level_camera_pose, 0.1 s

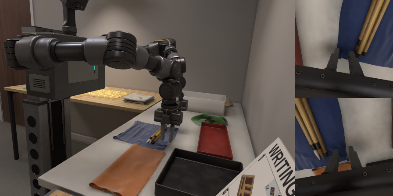R 100 344 776, 0 100 1, 92 0 -38, 25. L 155 331 948, 0 100 0, -93 0 38, 25. Base. Camera 1161, 1 22 98, 100 -5 0
R525586444500600501592500462025 L539583487500600500407500538025 B500500500

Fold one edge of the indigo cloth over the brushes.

L541584486500600500407500538025
